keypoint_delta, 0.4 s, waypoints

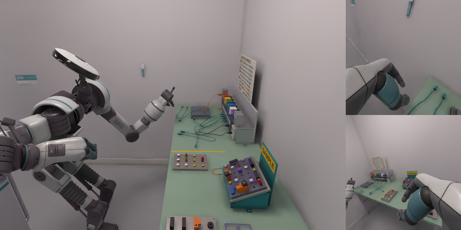R -304 378 564, 0 71 70, 98 -13 13, 13, tips 22 34 153, 23 81 155, 8 54 93. L -45 675 1792, 47 73 50, 79 -10 -60, 13, tips 21 -35 153, 23 -82 155, 9 -54 93. Base. Camera 786, -1 40 92, 100 4 0

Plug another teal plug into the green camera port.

R501501499495501499504500501t500500500i500500500m500500500 L596444422477515505460522491t500500500i499500500m500500500 B500500500
